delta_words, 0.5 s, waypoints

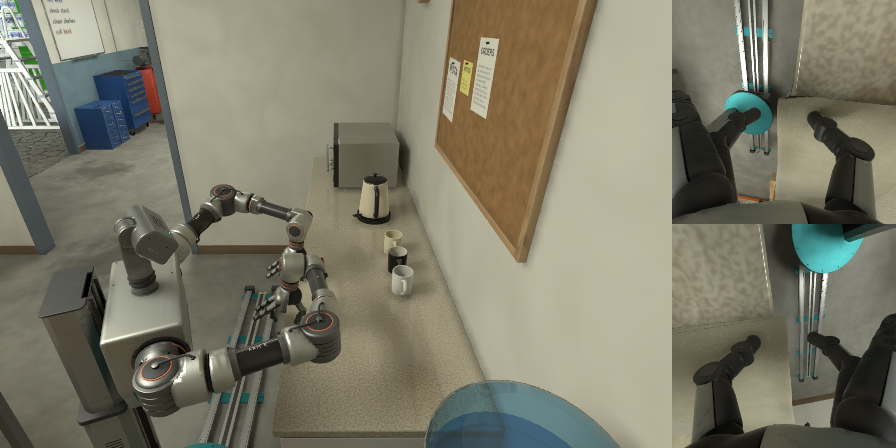R -178 952 1052, -14 99 1, -99 -14 0, 54, tips 0 -37 145, 23 103 129, 0 35 147, -23 102 129. L -178 952 1301, -14 99 0, 99 14 -1, 54, tips 0 37 145, 23 -101 131, 0 -35 147, -23 -98 134. Base. Camera 1877, 0 48 88, 100 0 0

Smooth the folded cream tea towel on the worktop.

R left 4 down 3 tipright 8 close 1t500501500i500500500m500500500r500500500 L left 4 down 4 away 1 tipright 7 close 2t500499500i500498498m500500500r500495495 B500500500
